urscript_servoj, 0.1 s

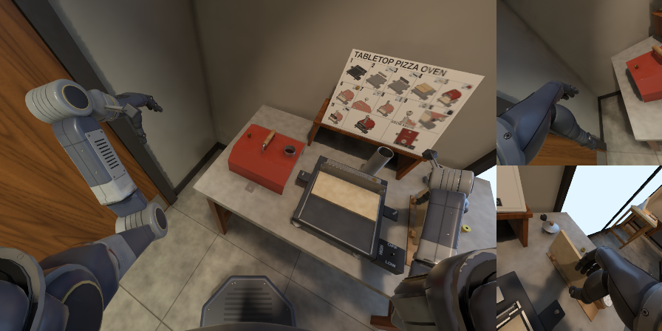R joints 80 31 -49 87 -7 -82 62, 387 -603 177, 14 -4 -99, 0 -100 4, 34, tips 15 22 125, 21 71 125, 4 71 125, -12 72 122, -28 73 109. L joints 16 43 8 103 20 -102 -21, 549 294 376, 20 -4 -98, -96 17 -21, 96, tips 15 12 123, 21 -106 124, 4 -106 125, -13 -107 122, -28 -104 102. Torso joints 650. Base. Head 0 53. Camera 107 -1 762, 59 0 -80, 0 -100 0
servoj([1.3984, 0.5481, -0.8516, 1.5268, -0.1173, -1.4264, 1.0842]) # right
rq_move(163) # right
set_thumb([0.015, 0.022, 0.125]) # right
set_index([0.021, 0.071, 0.125]) # right
set_middle([0.004, 0.071, 0.125]) # right
set_ring([-0.012, 0.072, 0.122]) # right
set_little([-0.028, 0.073, 0.109]) # right
servoj([0.2749, 0.7542, 0.1329, 1.7956, 0.3446, -1.7788, -0.3713]) # left
rq_move(0) # left
set_thumb([0.015, 0.012, 0.123]) # left
set_index([0.021, -0.106, 0.124]) # left
set_middle([0.004, -0.106, 0.125]) # left
set_ring([-0.013, -0.107, 0.122]) # left
set_little([-0.028, -0.104, 0.102]) # left
set_torso([0.650])
set_base([0.000, 0.000, 0.0000])
set_head([0.0012, 0.9318])

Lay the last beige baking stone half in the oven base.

servoj([1.3497, 0.6562, -0.7958, 1.3710, -0.0742, -1.4567, 1.1805]) # right
rq_move(164) # right
set_thumb([0.015, 0.022, 0.124]) # right
set_little([-0.028, 0.074, 0.109]) # right
servoj([0.2747, 0.7502, 0.1329, 1.7965, 0.3444, -1.7760, -0.3724]) # left
set_torso([0.651])
set_base([0.000, 0.000, 0.0003])
set_head([0.0026, 0.9310])
